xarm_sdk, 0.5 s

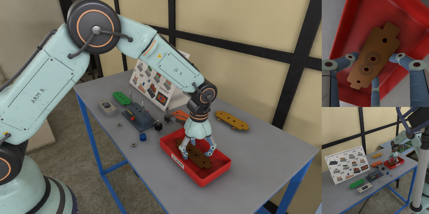R 532 -53 25, -1 1 -100, 99 12 -1, 68, tips 0 -47 147, 34 20 147, -34 20 146. Base. Camera 185 -496 568, 37 76 -53, 89 -46 -4
arm.set_servo_cartesian([531.9, -53.5, 24.6, -179.3, -0.7, 96.9])
arm.set_gripper_position(409)
arm.move_thumb(0.0, -47.0, 146.8)
arm.move_index(34.3, 20.0, 146.5)
arm.move_middle(-34.4, 20.3, 146.3)
base.move(0.0, 0.0, 0.0)

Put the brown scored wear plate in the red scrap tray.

arm.set_servo_cartesian([531.6, -53.5, 17.8, -179.3, -0.6, 96.9])
arm.set_gripper_position(440)
arm.move_thumb(0.0, -50.6, 147.0)
arm.move_index(37.2, 22.3, 146.5)
arm.move_middle(-37.3, 22.2, 145.9)
base.move(-0.2, -0.1, 0.0)
